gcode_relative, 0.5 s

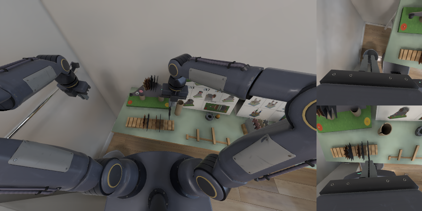R 368 -67 241, 1 5 -100, -8 -100 -5, 2. L 415 400 240, 16 12 -98, -8 -99 -14, 7. Base. Head 0 54. Camera 44 1 682, 58 0 -81, 0 -100 0

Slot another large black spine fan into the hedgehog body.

T1 G91 G1 X120.2 Y20.3 Z45.1 A7.4 B-0.8 C-0.2 S0.0
T2 G91 G1 X0.0 Y-0.2 Z0.1 A0.0 B0.0 C0.0 S8.7
